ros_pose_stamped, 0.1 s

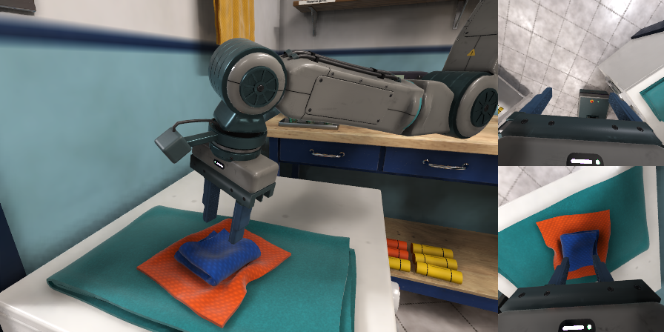R 686 -288 952, 10 -22 -97, 41 -88 25, 45. L 725 240 1108, 0 0 -100, 0 -100 0, 110. Camera 787 48 1167, -37 -86 -34, -92 40 -2
right_pose: {position: {x: 0.6863, y: -0.2883, z: 0.9515}, orientation: {x: 0.968, y: 0.216, z: 0.025, w: 0.121}}
right_gripper: {position: 0.0450}
left_pose: {position: {x: 0.7252, y: 0.2402, z: 1.1084}, orientation: {x: -1.000, y: 0.000, z: 0.000, w: 0.001}}
left_gripper: {position: 0.1100}

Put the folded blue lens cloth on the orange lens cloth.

right_pose: {position: {x: 0.6853, y: -0.3095, z: 0.9432}, orientation: {x: 0.974, y: 0.217, z: 0.016, w: 0.065}}
right_gripper: {position: 0.0270}
left_pose: {position: {x: 0.7250, y: 0.2405, z: 1.1085}, orientation: {x: -1.000, y: 0.000, z: -0.001, w: 0.001}}
